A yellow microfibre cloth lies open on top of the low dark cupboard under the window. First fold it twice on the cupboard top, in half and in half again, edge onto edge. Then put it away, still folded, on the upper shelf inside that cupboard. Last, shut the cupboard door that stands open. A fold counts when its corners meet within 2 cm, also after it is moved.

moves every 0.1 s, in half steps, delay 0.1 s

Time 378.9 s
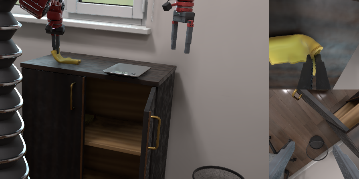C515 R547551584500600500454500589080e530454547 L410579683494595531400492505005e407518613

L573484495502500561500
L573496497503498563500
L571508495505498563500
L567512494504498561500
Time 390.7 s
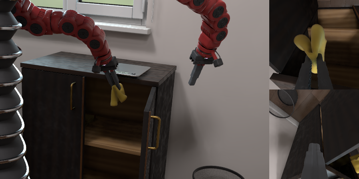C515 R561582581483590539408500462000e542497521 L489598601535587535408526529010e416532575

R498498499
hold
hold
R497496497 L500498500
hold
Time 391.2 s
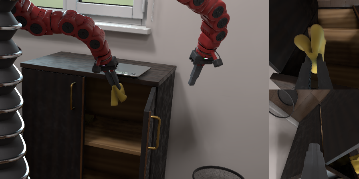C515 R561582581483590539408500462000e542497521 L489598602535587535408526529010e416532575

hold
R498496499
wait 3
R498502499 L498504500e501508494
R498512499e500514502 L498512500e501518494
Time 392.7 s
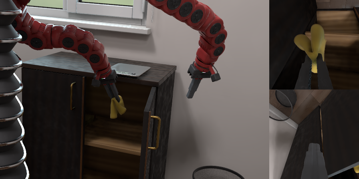C515 R561596581483590539408500462000e541511521 L490613602535587535408526529010e416546574

R498546499e500550500 L500546498e500550502
R498550499e498552500 L500550498e500552502
R500548498e500552500 L500548498e500552502
R500550498e498554500 L500550498e500554500
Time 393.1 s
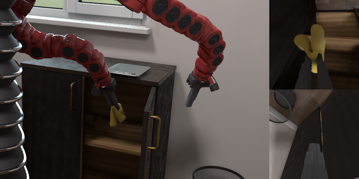C515 R561605581484590539408500462000e541520521 L490621602535587535408526529010e416554574

R498550499e498556500 L500552498e500554500
R498550499e498554500 L498550499e500554502
R498554499e499556502 L498554500e500554502
R500550498e500552502 L500550500e500552502
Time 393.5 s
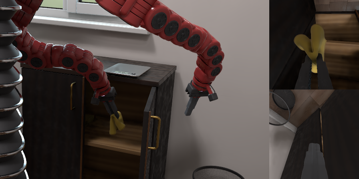C515 R561614581483590539408500462000e541529521 L490630602535587535408526529010e416563574

R500548498e498552500 L500550500e500552502
R498546500e500550500 L500546498e500552502
R498550499e498554500 L500550498e500554500
R498550499e498554500 L500550498e500554500
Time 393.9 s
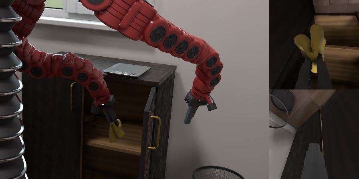C515 R561623580484590539408500462000e541538521 L490639602535587535408526529010e416572574

R500550498e498554500 L500552500e500554502
R500548498e500552500 L498550500e500552502
R500544498e502548500 L498544500e499550502
R498534499e501538498 L500534498e499544502
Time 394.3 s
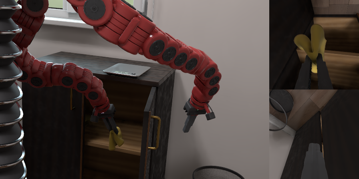C515 R561632580483591539408500462000e541547521 L490648602535587535408526529010e416581574

R498522499 L500520498e500530502
hold
L498502500
hold
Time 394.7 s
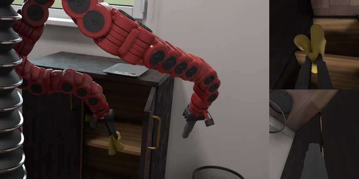C515 R560637580483591539408500462000e542552521 L490652602535587535408526529010e416587574

hold
hold
L523502536507498494500
L546506573514496490500
L565506602520494487500
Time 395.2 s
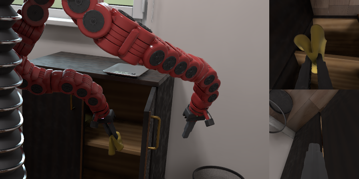C515 R560637580483590539408500462000e542552521 L490653603536586536408526529010e417587575

L569506609521494487500
L570504611523494486500e563518532
L565506610521494487500
L559506609516496490500
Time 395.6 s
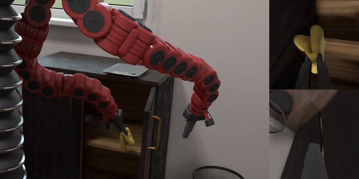C515 R561637580484591539408500462000e542552521 L501655621540579546409529528010e426591579

L546508606
L527514596
L505524581
L484534555498502499500
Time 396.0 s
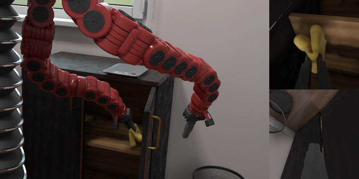C515 R561637580484591539408500462000e542552521 L510657639541575552409530529010e436591587

L463546535496502499500
L450552522494502501500
L448550516494502501500
L450546514
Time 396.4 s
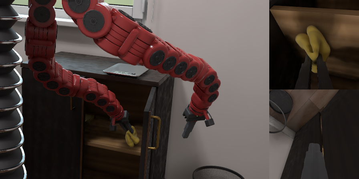C515 R561637580484591539408500462000e542552521 L506664647542576550410531529010e436592591

L454542513
L458538512
L458536512
L473522506
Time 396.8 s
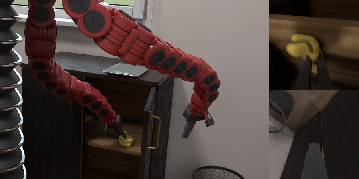C515 R561637580483590539408500462000e542552521 L498672649542577549409531529010e433593593

hold
hold
hold
hold
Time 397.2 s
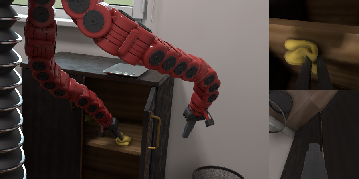C515 R561637580483590539408500462000e542552521 L495675650542576549410532529010e432594593

L496502499501500506510
L496502499503500512526
L494502499504500518500
L494502501504500518531
L496498501504500516500
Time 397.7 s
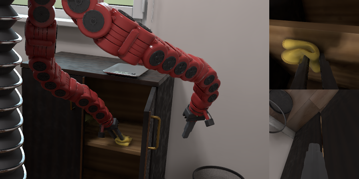C515 R560637580483590539408500462000e542552521 L494675650539578550408527530027e433594592

L495498503
L497496503501498506500
hold
L498498500
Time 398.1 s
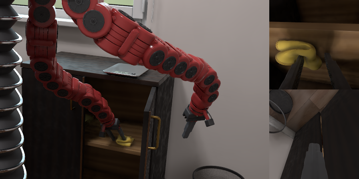C515 R561637580483590539408500462000e542552521 L494675650534579551407520530044e435594592

hold
hold
R486502495500484498500 L492472485500500498500
R473508490500470498500 L484446469499500496500
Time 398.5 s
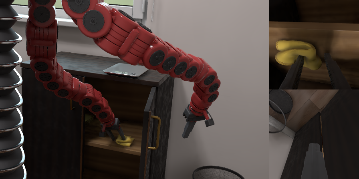C515 R560637580483591539408500461000e542552521 L493675650533579551406520529044e436594592

R462512486500456498500 L477426446495502495500e423470496
R457512484498454499500 L468426425491502498500e422464494
R457514482498452499500 L466428409488504501500e426456493
R459512483498452499500 L460436401487504505509
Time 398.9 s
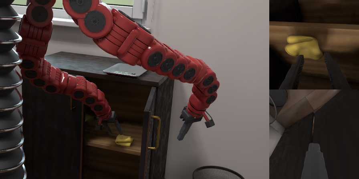C515 R555639578476591534419500441000e541554523 L489663642534580549407522529043e425590591

R458514481500452498500 L440446405487504505500
R459512483500452498500 L423460418486504503523
R460512481500452498500 L397476432485504499500
R459512483498452499500 L384486443487504497514e394452460
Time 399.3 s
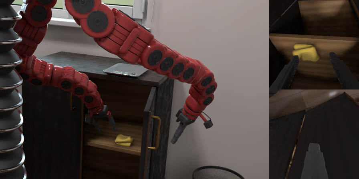C515 R548642576468591525439501421000e540555526 L479654627533584542407522529066e412582588

R459512483498452499500 L371494451487504497500e392452442
R460514481498452499500 L380494455489504496500e406456432
R460512481498452499500 L412498466
R465512482498454499500
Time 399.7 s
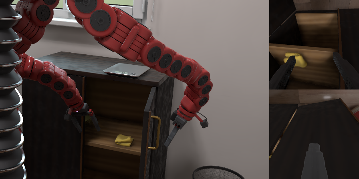C515 R541645573463592515464500407000e539555531 L459653619535587536408525529080e394574580

R474508488500468498500 L486498493
L498498499500500498500
hold
hold
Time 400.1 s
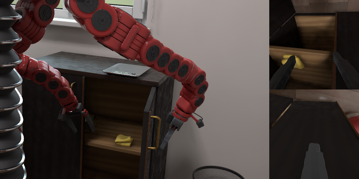C515 R537646571462592508481500402000e537555534 L456653618536587535408526529080e390571576

hold
R477498499500506500500 L454506505496500511500e491496490
R455498502500512500500 L410514509491502523500e485494481
R435500503500520500500e495468479 L375520511489502531500e480492476
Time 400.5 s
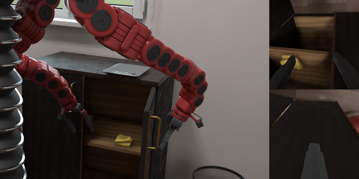C515 R536647571462592508479500402000e537555534 L452654619533588534407524529080e390571576

R431504504500526500500 L367520513487502534500e484498477
R422516508500536502500 L364520516488502536500e489506480
R421524515502544501500 L372518514489502533500e495518481
R414530520503550503500 L407514508491502525500e499516486
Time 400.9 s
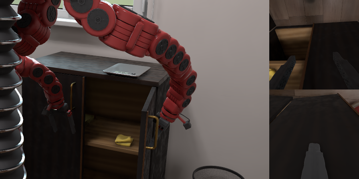C515 R524648573464592514464500407000e536549531 L430658621516595527405507530080e387570572

R418532528503554503500
R420526535503556505500
R421524541503556505500
R426514553505556505500
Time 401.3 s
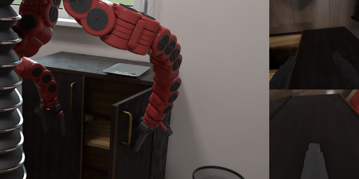C515 R511653578468591526437500423000e529550531 L421659622509597524405501530080e386572570

R427510556505558503500
R433502563507558503500
R433498563507556503500
R438492566507554503500
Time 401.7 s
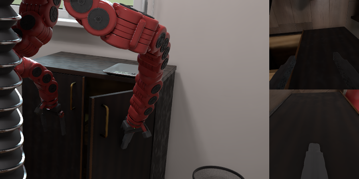C515 R498655587477590538415500448000e520551536 L421659622508597525405501530080e387572570

R442484567504552501500
R449478570502552500500
R453474571502550500500
R456472576502548500500
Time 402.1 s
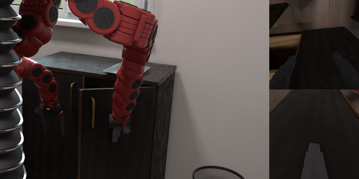C515 R489653599489589545403500477000e506548546 L421659622508597525405501530080e387572570

R464468581502546500500
R470466583501546498500
R476466582501544498500
R483468576501538498500
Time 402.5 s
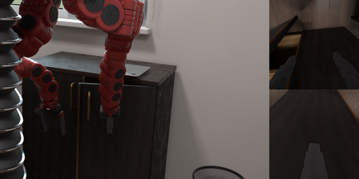C515 R483649612502589546400500504000e489543560 L421659622508597525405501530080e387572570

R487472565502532500500
R491480549502524500500
R495484540500520500500
R499486537500518500500
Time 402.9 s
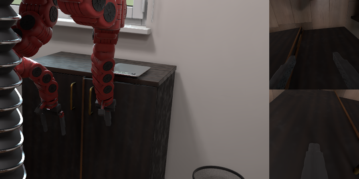C515 R481645623510588546402500522000e477539572 L421659622508597525405501530080e387572570

R500486533500516498500
R499488523
R500492510
R500496502502502500500
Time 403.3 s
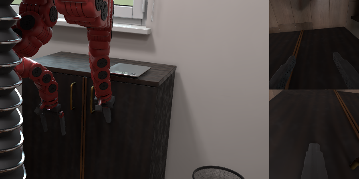C515 R481644628514589544405500530000e471537578 L421659622508597525405501530080e387572570

hold
R501498498
hold
hold
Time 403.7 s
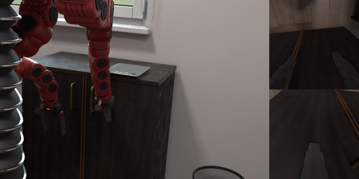C515 R481644629514588545405500530000e471537578 L421659622508597525405501530080e387572570

R500496498
hold
hold
L501498498
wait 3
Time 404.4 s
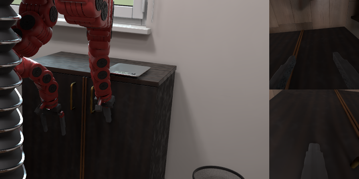C515 R481643629514588545405500530000e471537578 L421659622508597525405501530080e387572570

R499514471500500500527
R497530445500500500540
R498544422500500500540e527542442 Le500500500
R495548417500500500540e533546432
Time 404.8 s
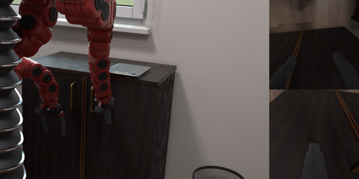C515 R481646625515588545405501530002e472539576 L422659622508597524405501530080e387572570

R492548416500500500540e537552423
R489544420500500500540 L500498498
R491528447500500502535
hold
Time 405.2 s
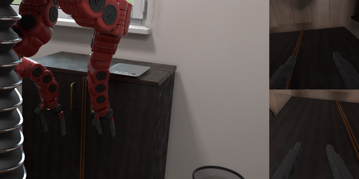C515 R481654611515588544405501530059e477547564 L421659622508597525405501530080e387572570

hold
R500498498
hold
hold
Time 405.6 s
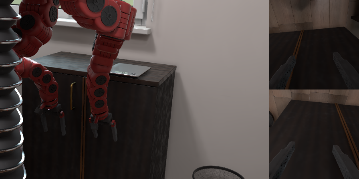C515 R480656608515588544405500530080e479549561 L422659622508597525405501530080e387572570

hold
hold
hold
hold
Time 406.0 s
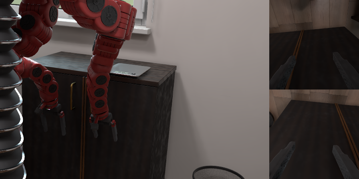C515 R480656608515588544405500530080e479549561 L422659622508597525405501530080e387572570

hold
hold
hold
hold
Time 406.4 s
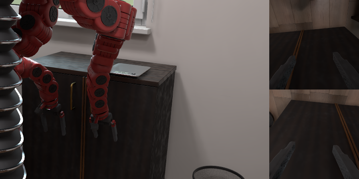C515 R480656608514588544405500530080e479549561 L422659622508597525405501530080e387572570

done
